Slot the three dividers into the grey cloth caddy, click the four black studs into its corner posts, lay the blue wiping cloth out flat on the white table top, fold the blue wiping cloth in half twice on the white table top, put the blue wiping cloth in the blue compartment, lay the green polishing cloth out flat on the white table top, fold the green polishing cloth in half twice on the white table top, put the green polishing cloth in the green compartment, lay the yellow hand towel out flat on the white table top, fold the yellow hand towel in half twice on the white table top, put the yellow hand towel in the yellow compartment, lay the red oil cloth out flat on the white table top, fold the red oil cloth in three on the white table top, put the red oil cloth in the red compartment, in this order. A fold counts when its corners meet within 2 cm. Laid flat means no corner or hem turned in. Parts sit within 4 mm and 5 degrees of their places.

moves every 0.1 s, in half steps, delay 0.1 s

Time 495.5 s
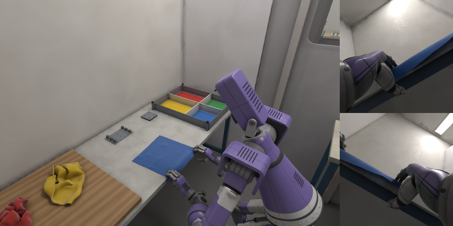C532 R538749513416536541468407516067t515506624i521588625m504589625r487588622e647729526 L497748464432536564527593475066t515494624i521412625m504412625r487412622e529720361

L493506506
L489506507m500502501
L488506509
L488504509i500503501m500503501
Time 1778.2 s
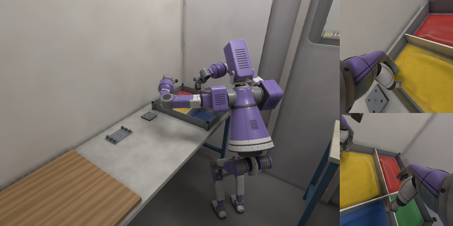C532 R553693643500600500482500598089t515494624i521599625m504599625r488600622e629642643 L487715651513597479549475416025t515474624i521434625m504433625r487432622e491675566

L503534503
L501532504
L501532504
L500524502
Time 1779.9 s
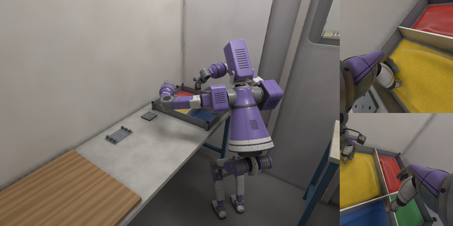C532 R553693643500600500482500598089t515494624i521599625m504599625r488600622e629642643 L489728653513597479549475416024t515473624i521433625m504433625r487432622e492679567

L504502507
L504502507
L503502505
L503500505
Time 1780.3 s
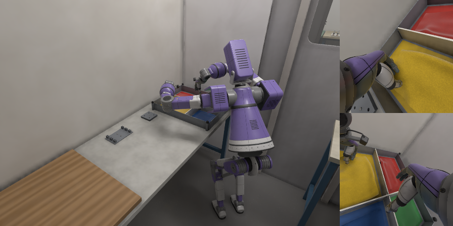C532 R553693643500600500482500598089t515494624i521599625m504599625r488600622e629642643 L490729654513597479549475416024t515473624i521433625m504433625r487432622e492679569

L503500505
L503500505
L503502503
hold
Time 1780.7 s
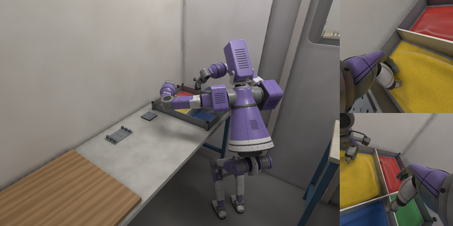C532 R553693643500600500482500598089t515494624i521599625m504599625r488600622e629642643 L490729656513597479549475416024t515473624i521433625m504433625r487432622e493680570

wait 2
L502502502
L502506502
L500508502
L501510504
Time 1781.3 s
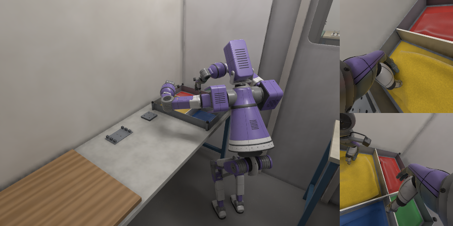C532 R553693643500600500482500598089t515494624i521599625m504599625r488600622e629642643 L491730656513597479549475416024t515473624i521433625m504433625r487432622e493680570

L503508505
L504504507
L503500505
L505500503
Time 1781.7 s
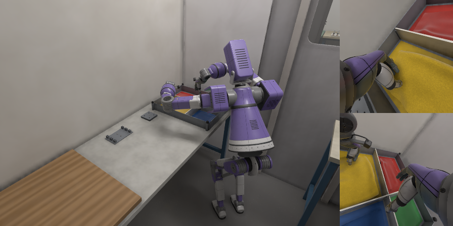C532 R553693643500600500482500598089t515494624i521599625m504599625r488600622e629642643 L491731657513597479549475416024t515473624i521433625m504433625r487432622e493681571

Li500500501
hold
hold
hold
L503500505
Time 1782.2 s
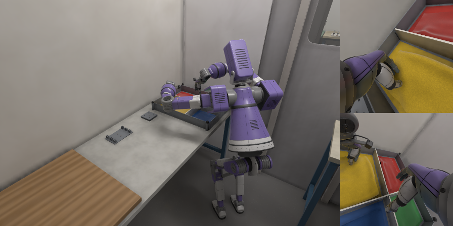C532 R553693643500600500482500598089t515494624i521599625m504599625r488600622e629642643 L492731657512597479549475416024t515473624i521434626m504433625r487432622e493681572

L506502509i500499500
L507502511
L507502511
L506502507i501499499
